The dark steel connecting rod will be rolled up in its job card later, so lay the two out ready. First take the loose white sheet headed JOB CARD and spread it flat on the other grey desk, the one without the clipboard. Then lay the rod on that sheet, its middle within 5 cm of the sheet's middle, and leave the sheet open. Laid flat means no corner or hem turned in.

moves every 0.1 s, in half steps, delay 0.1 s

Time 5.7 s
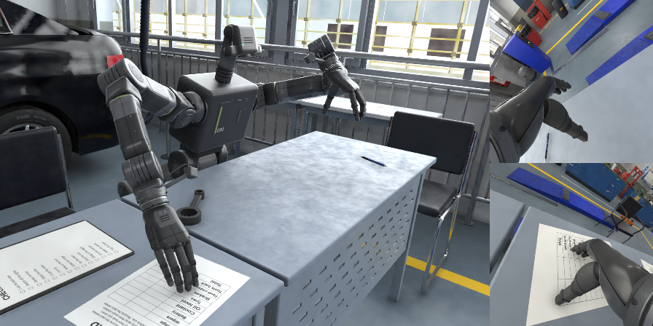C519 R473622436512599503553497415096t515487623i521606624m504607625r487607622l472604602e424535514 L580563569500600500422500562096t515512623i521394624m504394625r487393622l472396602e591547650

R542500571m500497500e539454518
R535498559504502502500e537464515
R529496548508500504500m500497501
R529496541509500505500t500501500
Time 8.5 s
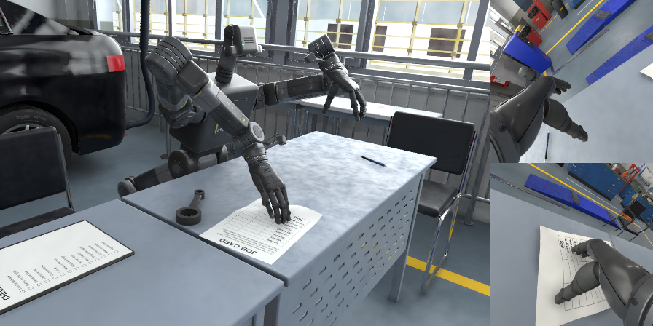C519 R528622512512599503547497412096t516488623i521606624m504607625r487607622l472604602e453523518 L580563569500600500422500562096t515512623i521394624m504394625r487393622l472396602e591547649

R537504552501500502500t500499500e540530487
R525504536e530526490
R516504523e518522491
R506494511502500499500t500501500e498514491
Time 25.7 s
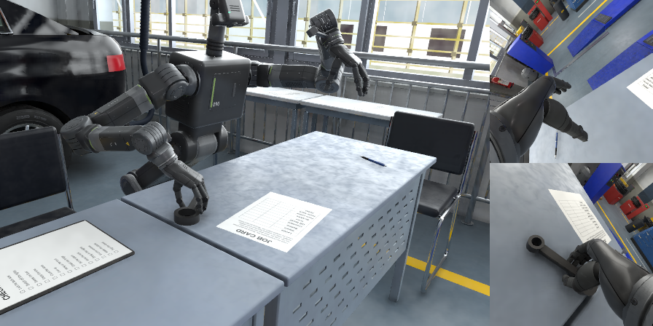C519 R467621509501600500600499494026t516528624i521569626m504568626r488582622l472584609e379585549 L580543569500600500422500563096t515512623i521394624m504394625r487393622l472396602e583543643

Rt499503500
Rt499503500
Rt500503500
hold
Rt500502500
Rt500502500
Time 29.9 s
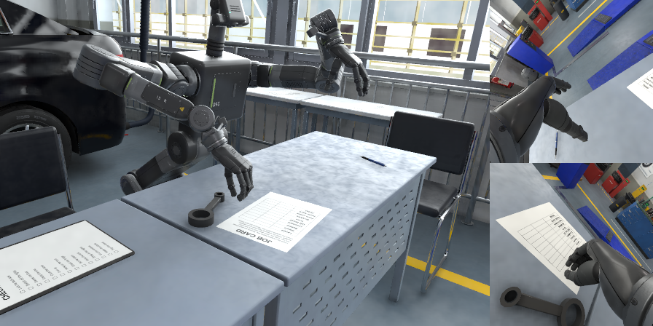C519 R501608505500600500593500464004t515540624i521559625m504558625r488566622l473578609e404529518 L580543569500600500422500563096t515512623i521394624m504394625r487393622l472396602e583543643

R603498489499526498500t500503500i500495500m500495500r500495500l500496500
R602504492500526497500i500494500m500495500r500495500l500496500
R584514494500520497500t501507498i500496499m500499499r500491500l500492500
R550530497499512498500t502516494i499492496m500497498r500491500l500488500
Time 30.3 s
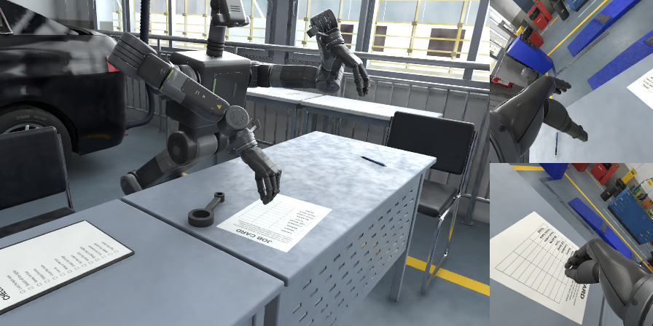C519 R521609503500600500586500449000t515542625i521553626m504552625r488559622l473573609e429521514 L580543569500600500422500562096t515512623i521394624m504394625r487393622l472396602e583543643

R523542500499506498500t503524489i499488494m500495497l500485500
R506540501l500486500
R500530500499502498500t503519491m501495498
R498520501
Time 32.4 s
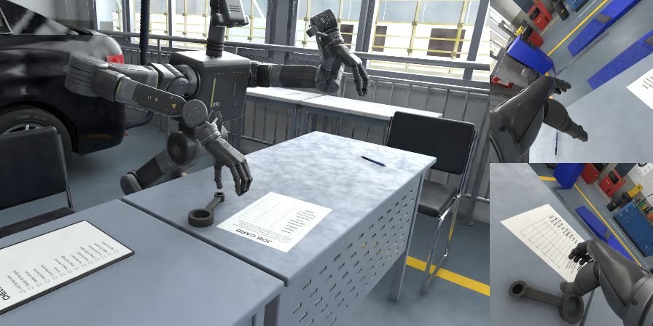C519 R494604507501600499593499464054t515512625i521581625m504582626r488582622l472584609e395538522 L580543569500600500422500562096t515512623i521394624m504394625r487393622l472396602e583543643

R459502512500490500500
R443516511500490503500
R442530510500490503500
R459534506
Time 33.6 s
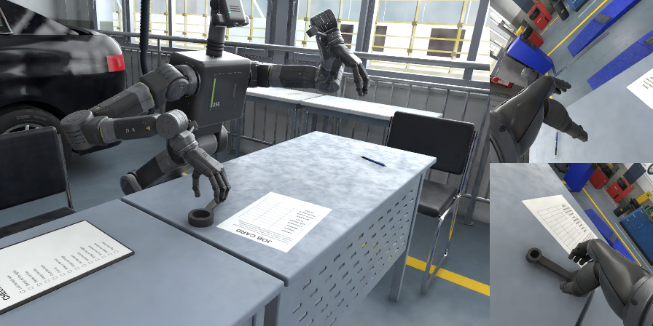C519 R480613509500600500596500472054t515512625i521581625m504582626r488582622l472584609e384577538 L580543569500600500422500563096t515512623i521394624m504394625r487393622l472396602e583543643

R492530496
R495530496
R495526496
R496514498
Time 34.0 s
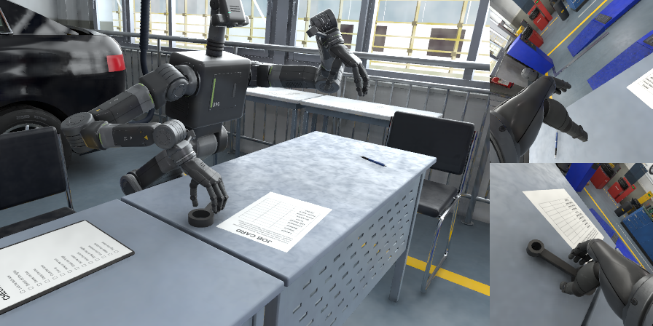C519 R479620508500600500596500473054t515512625i521581625m504582626r488582622l472584609e383580540 L580543569500600500422500563096t515512623i521394624m504394625r487393622l472396602e583543643

R498504501
R500498503
hold
Rt500504500i500497500m500497500r500497500l500497500
Rt500506500i500495500m500495500r500495500l500494500
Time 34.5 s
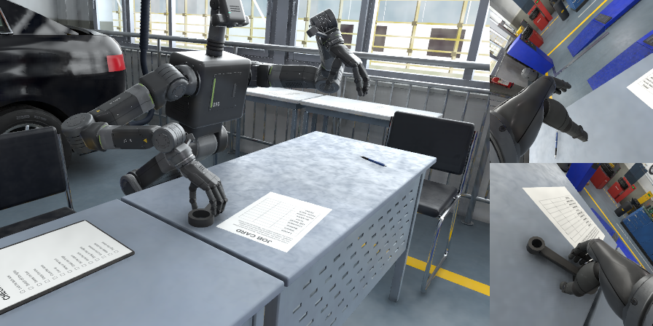C519 R479621507500600500596500473054t515512625i521581625m504581626r488582622l472584609e383580540 L580543569500600500422500563096t515512623i521394624m504394625r487393622l472396602e583543643

Ri500495500m500495500r500495500l500494500
Rt500504500i500495500m500494500r500495500l500494500
R498498504t500504500i500495500m500495500r500500499l500499500
Rt500504500i500495500m500494500r500501500
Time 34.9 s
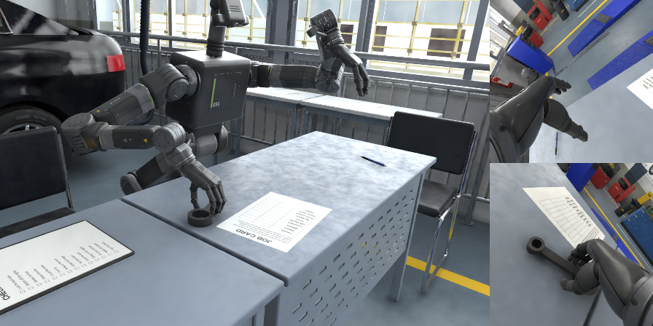C519 R479621507500600500596500474041t515519625i521574625m504574626r488576622l472578609e383580540 L580543569500600500422500562096t515512623i521394624m504394625r487393622l472396602e583543643

Rt500504500i500496500m500494500r500502500
Rt500505500i500496500m500494500
Rt500505500i500496500m500494500
Rt500505499i500496500m500499499
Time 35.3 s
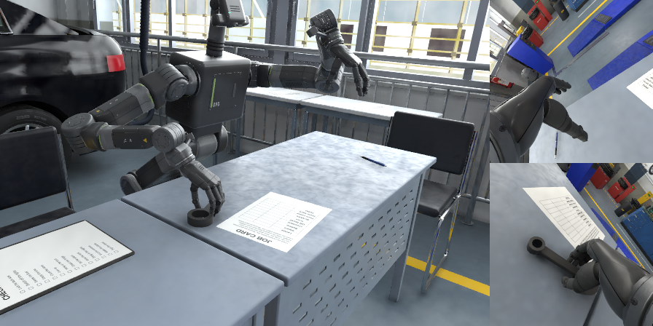C519 R478621508500600500596500473030t515524625i521569625m504568626r488578622l472579609e383580541 L580543569500600500422500563096t515512623i521394624m504394625r487393622l472396602e583543643

Rt500505500i500501500m500500499
Rt500504500i500501500
Rt500503500
Rt500504500
hold
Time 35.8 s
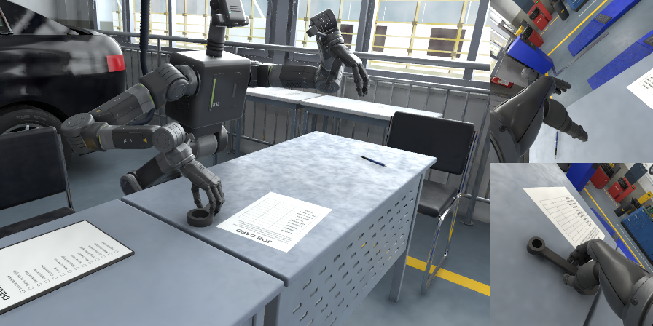C519 R478621508500600500596500473024t515530624i521569625m504568625r488578622l472579609e383580541 L580543569500600500422500563096t515512623i521394624m504394625r487393622l472396602e583543643

Rt500503500
Rt500504500
hold
Rt500503500
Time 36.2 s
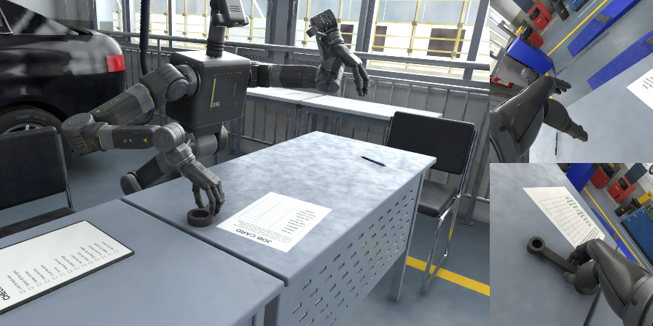C519 R478621508500600500596500473020t515534624i521569625m504568625r488578622l472579609e383580541 L580543569500600500422500563096t515512623i521394624m504394625r487393622l472396602e583543643

Rt500503499i499498500m500499500r500499500l500498500
Rt501511496i499493499m500496499r500498500
Rt502519492i499489497m500494498r500497499l500497500
Rt502520492i500489497m500493498r500497499
R501498502t502520492i500489497r500497500
Rl500496501
hold
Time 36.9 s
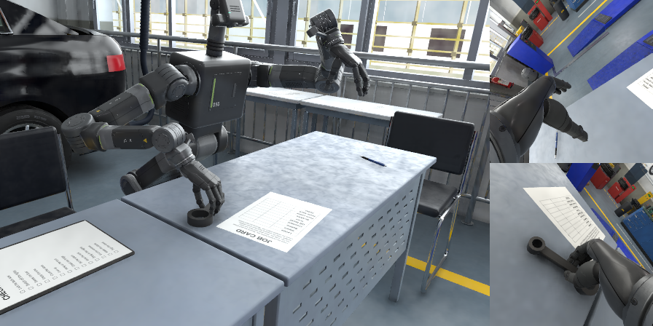C519 R478621508500600500596500474015t516537624i521567625m504567625r488576621l472578609e383580541 L580543569500600500422500563096t515512623i521394624m504394625r487393622l472396602e583543643

R500498503r500497500l500497500
Rl500499500
R498496504
R498490504t501520492l500498500
R500482503
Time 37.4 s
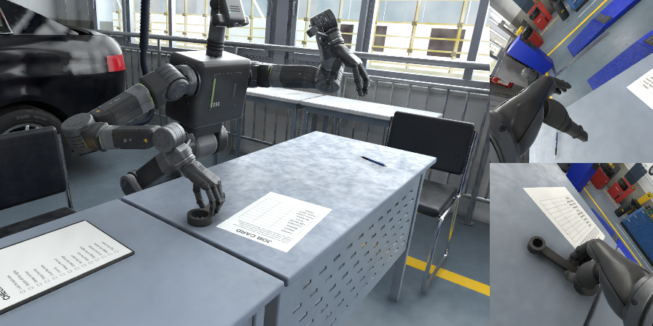C519 R478621508500600500596500474015t516537624i521567625m504567625r488575622l472577609e383580541 L580543569500600500422500563096t515512623i521394624m504394625r487393622l472396602e583543643

R502468499
R502456499
R502446499
R501450502
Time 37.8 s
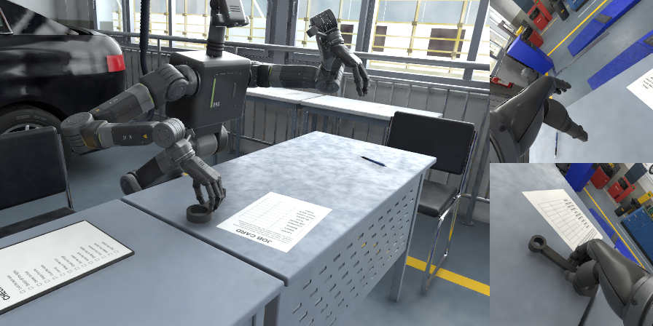C519 R478617507500600500596500473015t516537624i521567625m504567625r488575622l472576609e383579540 L580543569500600500422500563096t515512623i521394624m504394625r487393622l472396602e583543643

R501458502
R500470503
R500480503
hold
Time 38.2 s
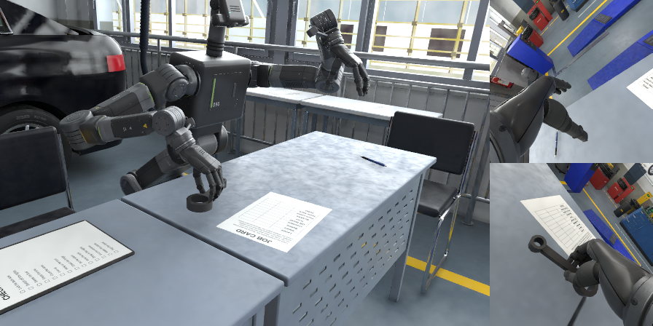C519 R479609507500600500596500473015t516537624i521567625m504567625r488575622l472576609e384577538 L580543569500600500422500563096t515512623i521394624m504394625r487393622l472396602e583543643

hold
hold
R517494499499502498500
R533494497499504498500
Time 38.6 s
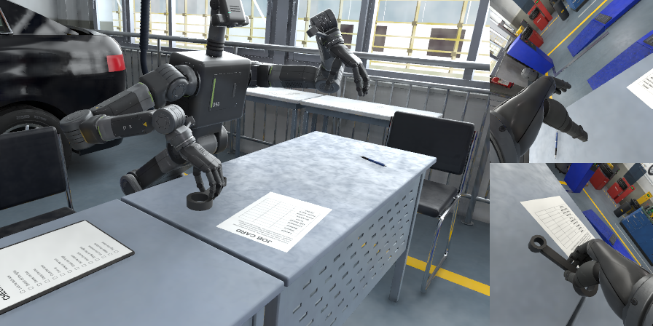C519 R479608507500600500596500473015t516537624i521567625m504567625r488575622l472576609e384577537 L580543569500600500422500563096t515512623i521394624m504394625r487393622l472396602e583543643

R539492498500506500500
R537492502500506500500
R537492502499506498500
R534494502499506498500t500519492r500497499l500498500
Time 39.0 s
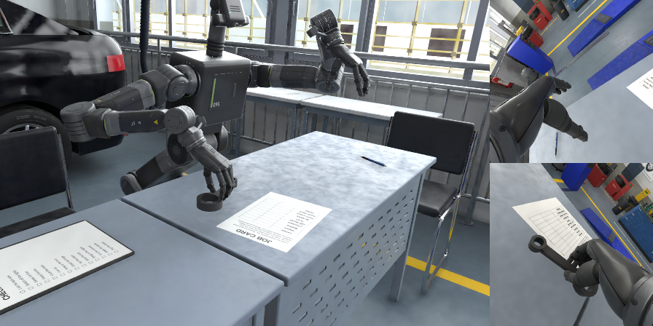C519 R487608507500600500595500470015t516537624i521567625m504567625r488574622l472576609e387569531 L580543569500600500422500562096t515512623i521394624m504394625r487393622l472396602e583543643

R534494502e525458470
R537494499500506500500e531512478
R547492499499508498500e552572485
R556492500499508498500
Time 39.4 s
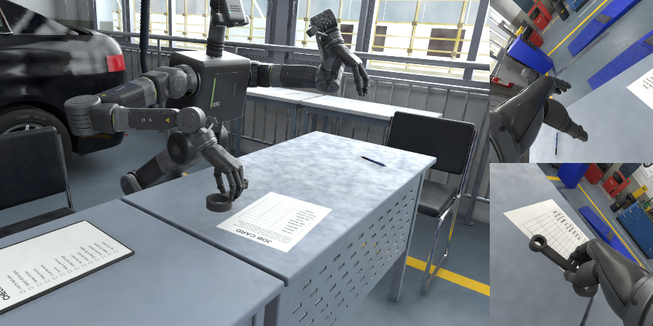C519 R494609506500600500594500465015t516537624i521567625m504566625r488574621l472575609e392563525 L580543569500600500422500563096t515512623i521394624m504394625r487393622l472396602e583543643

R557490502499508498500
R567492499499510498500
R588492496499514498500
R600492496500516500500
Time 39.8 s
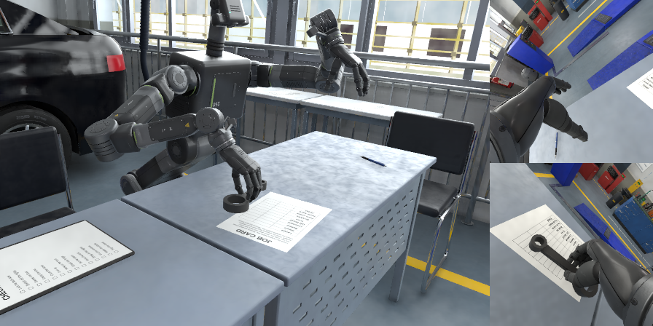C519 R507608505501600500591500459015t516537624i521567625m504566625r488574621l472575609e407579522 L580543569500600500422500562096t515512623i521394624m504394625r487393622l472396602e583543643

R598494496498514501500
R574508498497512500500t499519492i500488496m501494497r500499500l500498500
R542532498
R514546499
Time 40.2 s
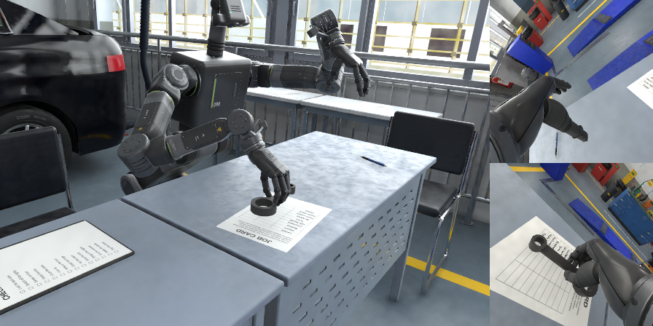C519 R525610504500600500587500451015t516537624i521567625m504567625r488574622l472573609e430589521 L580544569500600500422500562096t515512623i521394624m504394625r487393622l472396602e583543643

R503542500
R501528502i500489497m500494498l500498500
R501518502
R501510502
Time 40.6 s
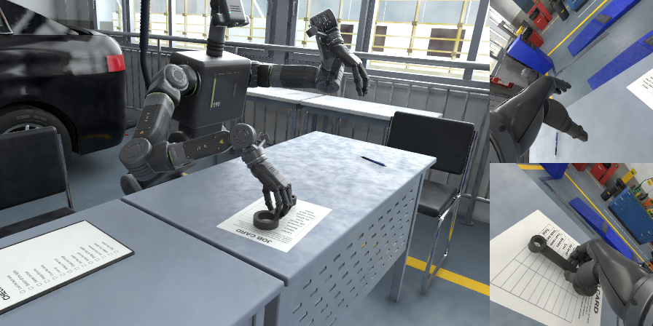C519 R526619504500600500587500451015t515537624i521567625m504567625r488575622l472571609e430593523 L580543569500600500422500563096t515512623i521394624m504394625r487393622l472396602e582543643

hold
hold
R498498504t500514495i499491498m500495498l500499500
Rt500505498i500497499m500498499r500499500
Rt500499500i500501500m500501500r500501500l500501500
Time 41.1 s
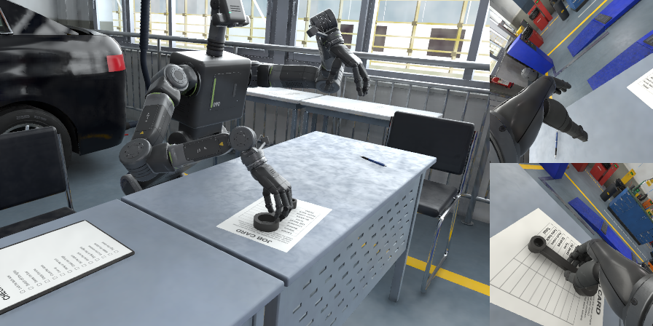C519 R527620504501600499587499451015t515537624i521567625m504567625r488575622l472571609e430593523 L580543569500600500422500562096t515512623i521394624m504394625r487393622l472396602e583543643

Rt500499500r500502500l500502500
Rt500499500i500502500m500502500r500503500l500503500
Rt500498500i500502500m500503500r500503500l500503500
Rt500493500i500506500m500506500r500505500l500506500
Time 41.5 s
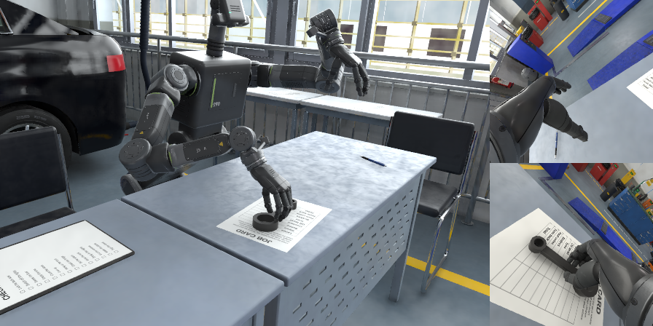C519 R526620504501600499587499451019t515534624i521569625m504568625r488576622l472572609e429593523 L580543569500600500422500563096t515512623i521394624m504394625r487393622l472396602e582543643

Rt500484500i500511500m500511500r500510500l501508500
Rt500481500i500513500m500513500r500513500l501511500
Ri500508500m500508500r500508500l501506500
Ri500502500m500502500r500502500l500503500
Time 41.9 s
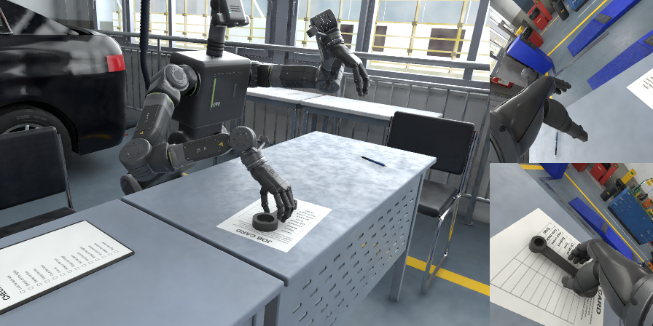C519 R526620504501600500587499451045t515520624i521580625m504580625r488587622l473582609e430593523 L580543569500600500422500563096t515512623i521394624m504394625r487393622l472396602e582543643

Rt500497500i500498500m500499500r500497500l500499500
R500496503r500496500
R500484503r500496500
R500468503r500496500
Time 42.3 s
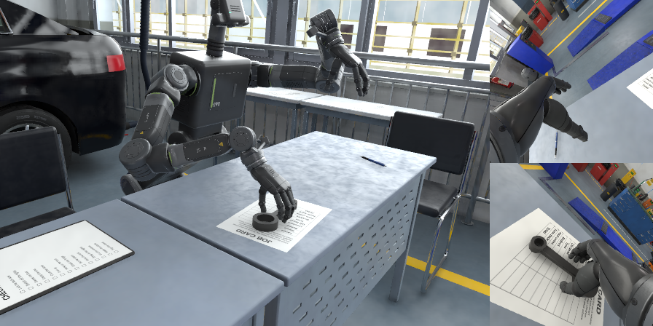C519 R526620504500600500587499451054t515513624i521582625m504582625r488587622l473584609e430593523 L580543569500600500422500563096t515512623i521394624m504394625r487393622l472396602e582543643

R498444501r500496500
R497424502
R487408510
R478404517
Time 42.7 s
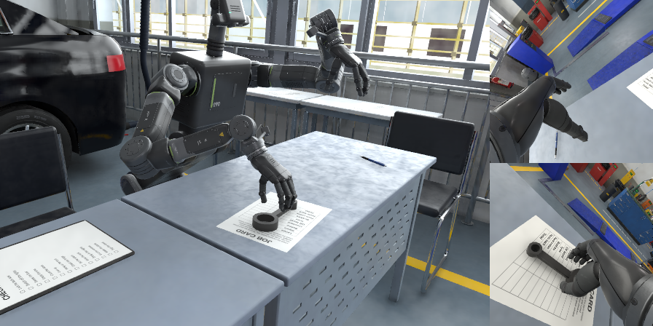C519 R526611504501600499587499450054t515513624i521581625m504582625r488583622l473583609e431590521 L580543569500600500422500563096t515512623i521394624m504394625r487393622l472396602e582543643

R470410520
R469422522
R473442518
R481462515
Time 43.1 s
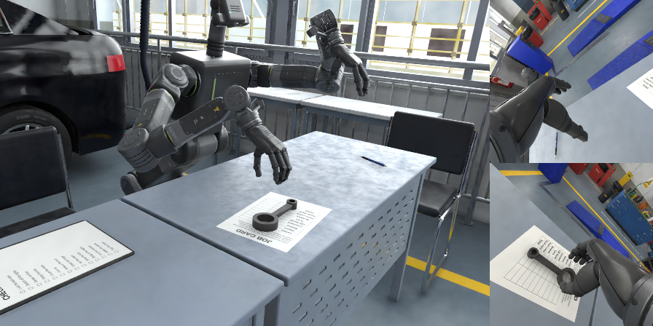C519 R521593507501600499587499450054t515513624i521581625m504582625r488582622l473583609e431583518 L580543569500600500422500563096t515512623i521394624m504394625r487393622l472396602e582543643

R490480507
hold
R500496503
hold
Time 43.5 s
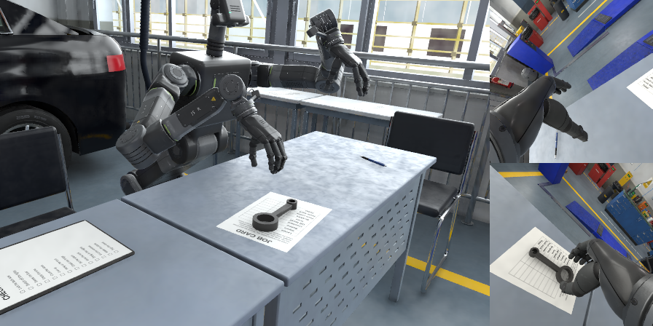C519 R518588509501600499587499450054t515513624i521581625m504582625r488582622l473583609e431581517 L580543569500600500422500563096t515512623i521394624m504394625r487393622l472396602e582543643

hold
hold
hold
hold
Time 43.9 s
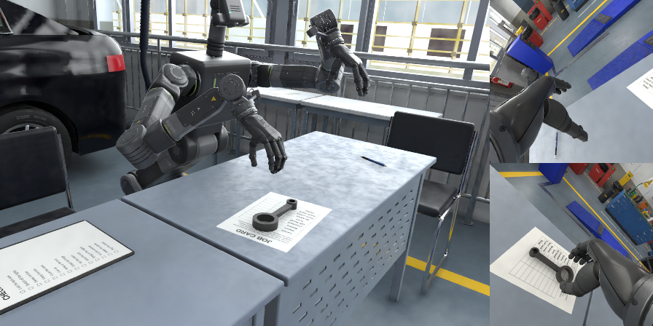C519 R518588509501600500587499451054t515513624i521581625m504582625r488582622l473583609e431581517 L580543569500600500422500563096t515512623i521394624m504394625r487393622l472396602e582543643

hold
hold
hold
hold
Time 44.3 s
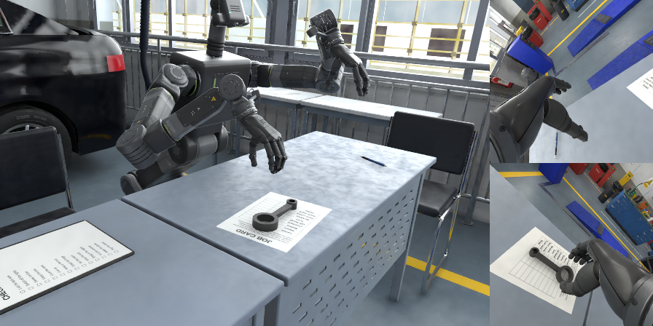C519 R518588509501600500587499451054t515513624i521581625m504582625r488582622l473583609e431581517 L580543569500600500422500563096t515512623i521394624m504394625r487393622l472396602e582543643

done
